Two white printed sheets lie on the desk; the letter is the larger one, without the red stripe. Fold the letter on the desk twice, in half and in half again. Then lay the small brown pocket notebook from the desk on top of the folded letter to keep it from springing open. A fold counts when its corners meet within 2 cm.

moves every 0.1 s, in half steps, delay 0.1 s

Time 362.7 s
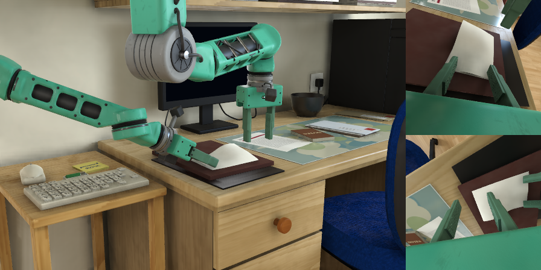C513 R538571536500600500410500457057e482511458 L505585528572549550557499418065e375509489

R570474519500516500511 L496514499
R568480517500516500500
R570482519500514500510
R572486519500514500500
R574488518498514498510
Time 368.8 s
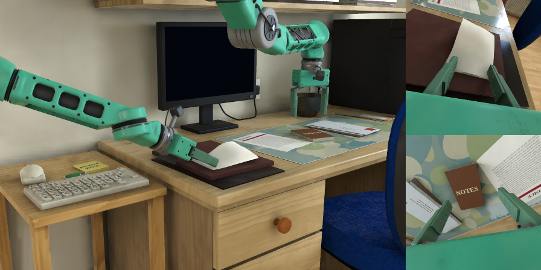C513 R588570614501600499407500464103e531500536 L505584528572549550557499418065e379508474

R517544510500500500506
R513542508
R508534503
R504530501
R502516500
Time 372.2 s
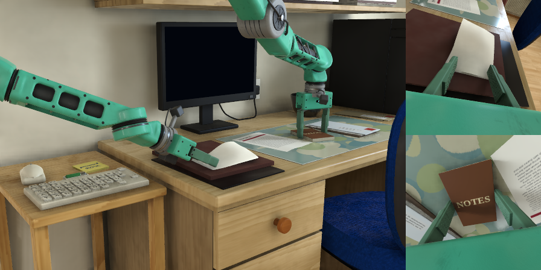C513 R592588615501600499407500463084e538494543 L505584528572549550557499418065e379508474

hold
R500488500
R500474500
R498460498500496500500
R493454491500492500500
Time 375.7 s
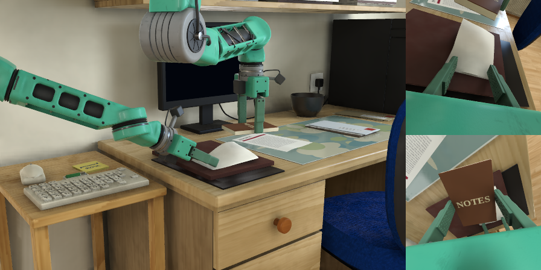C513 R530568549501600501539500408084e486503467 L505584528572549550557499418065e379508474

R454518468500482500500
R457522472500488500500
R466520479500490500500
R476516485500492500500e505496474
R487510492
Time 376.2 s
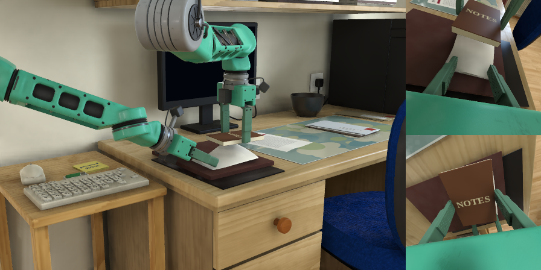C513 R520572541501600501552500415084e486497455 L505584528572549550557499418065e379508474

R494504497
hold
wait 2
L498496500500500502500
L494490497499500504500
R496500497 L489488494
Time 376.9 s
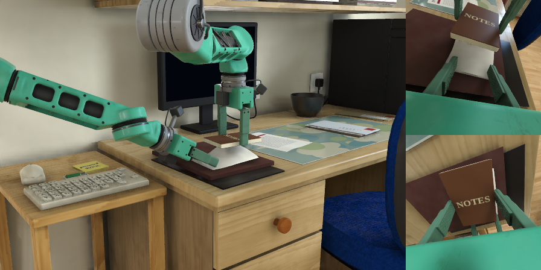C513 R519573541501600501553500415084e486497454 L505584528572549550557499418065e378508474

R493500495 L483490490
R489502492 L478494485
R489502492 L474494481500500500505
R487504492 L470494480
R485506490 L472492482500500500509
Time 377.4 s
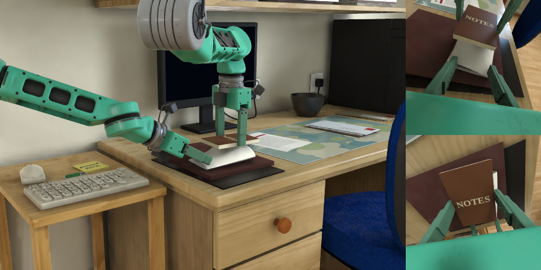C513 R517574540501600501553500415084e487496452 L500582525571550549557500418065e373506473

R485508490 L472492484
R487508490 L474492484500500500509
R487508492 L474492484
R487510492 L477492487
R493508495 L481494489
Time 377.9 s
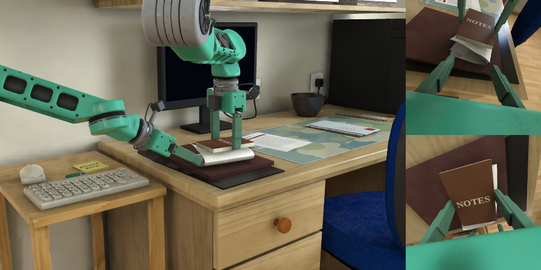C513 R514576537501600501553500415084e490494448 L493580520571551549557500418078e365504472

R494506497 L487496492
L495498495
L498500498500500500505
hold
hold
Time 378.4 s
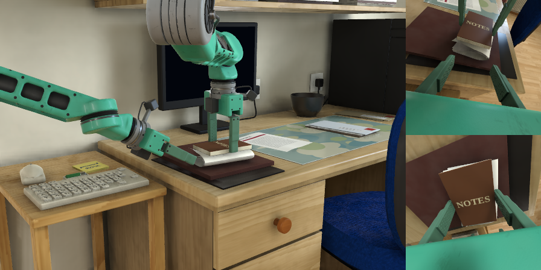C513 R512577537501600501553500415084e491494447 L490579519571551549557500418078e362503472

hold
L500500500500500500505
hold
L500500500500500500497
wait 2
L500500500500500500507
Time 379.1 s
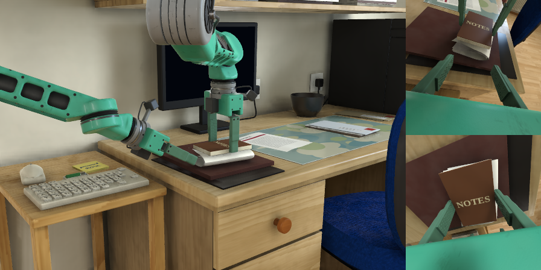C513 R512577537501600501553500415084e491494447 L490579519571551549557500418083e362503472

hold
L502500502
hold
hold
hold
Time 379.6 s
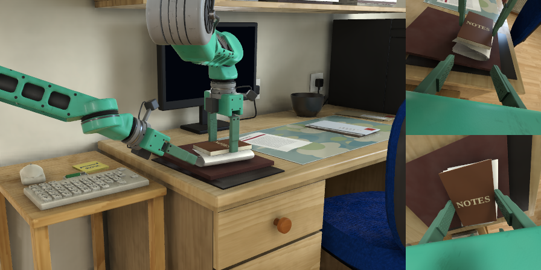C513 R512577537501600501553500415084e491494447 L490579519571551549557500418080e362503472

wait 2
R500502500
R498506500
R498512500
R500514500
R500516500e498512502 Le500498500
R498518500
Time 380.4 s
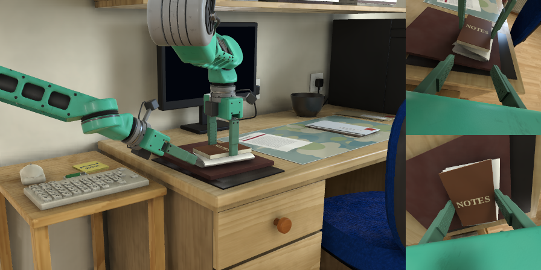C513 R512580536501600501553500415084e491494447 L490579519571551549557500418080e362503472

R498518500
R498514500
R500512500
R500510500
hold
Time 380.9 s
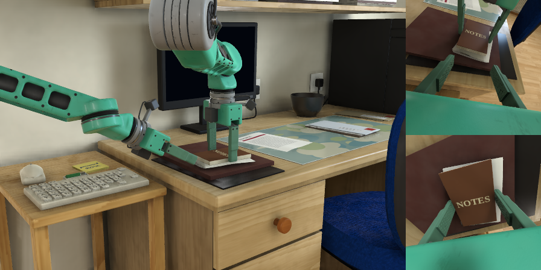C513 R512583536501600501553500415084e492496448 L490579519571551549557500418080e362503472

hold
R498502500
hold
hold
R498502500500500502514
R498500500
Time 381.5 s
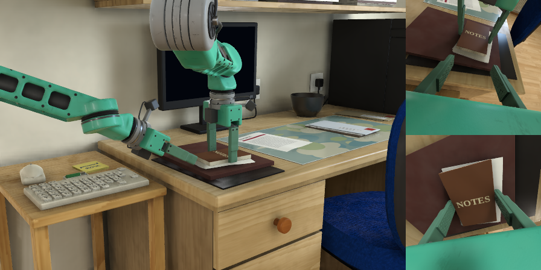C513 R512584536501600501553500415084e492496448 L490579519571551549557500418080e362503472

hold
R498498500502500500515
R500496500
R500496498
hold
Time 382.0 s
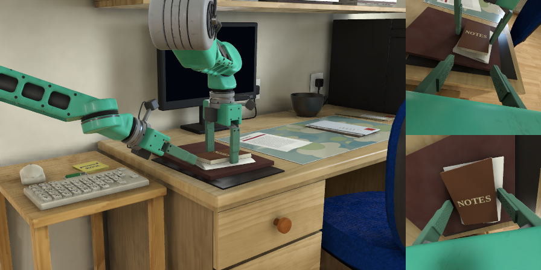C513 R512583536501600501553500415099e492496447 L490579519571551549557500418080e362503472

R500496500
R500490500
R500480500 L498498500500500500505
R500468502e499504494 L496494497e498496500
R500458502500500500503 L494486497498500502507e492490499
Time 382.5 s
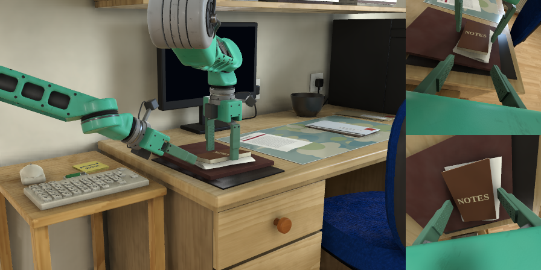C513 R512580536501600501553501415099e491495447 L490579519571551549557500418080e362503472

R500452502 L493478495497500504500e486488498
R504450501e494496497 L491470495497500506512e482486496
R510452503 L487470492495500507500e478488497
R515452506 L485464490495500507506e476490497
R523450509 L485460490495500507500e476488497
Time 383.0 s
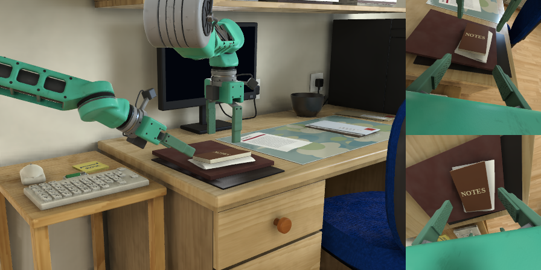C513 R513567537501600501553501415102e490495445 L487572517568555548557500418093e358500471

R529454508e477512525 L485464490495500507505e478490497
R529456508 L487466492495500507500
R529462508 L489468492497500506500
R525468509 L491474495497500504500
R521478507 L493484495497500504500
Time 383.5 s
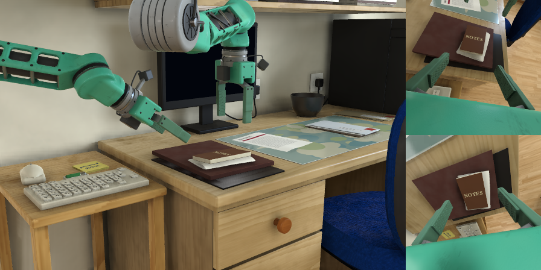C513 R520556539501600502553501415102e484497451 L483563515565561546557500418101e353496471

R512488504 L496490499
R504496501
L500500500
hold
hold
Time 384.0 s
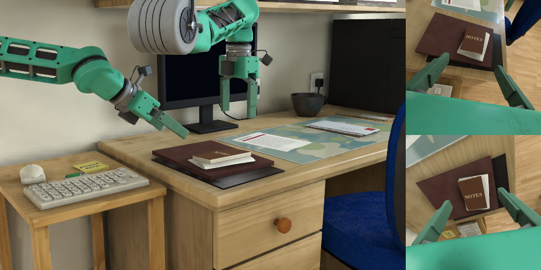C513 R522554540501600501553501415102e483498454 L483561514564562545557500418101e352495471

hold
hold
hold
hold
hold
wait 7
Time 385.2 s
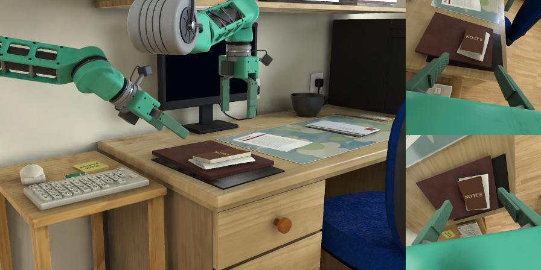C513 R522554540501600501553501415102e483498454 L483561514564562545557500418101e352495471

hold
hold
hold
hold
hold
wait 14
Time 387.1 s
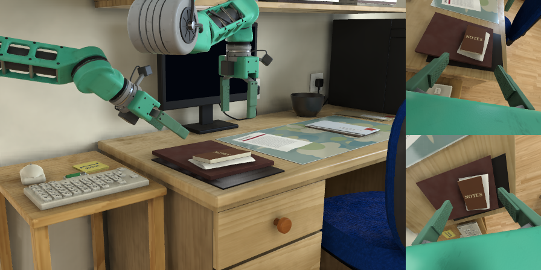C513 R522554540501600501553501415102e483498454 L483561514564562545557500418101e352495471

hold
hold
hold
hold
hold
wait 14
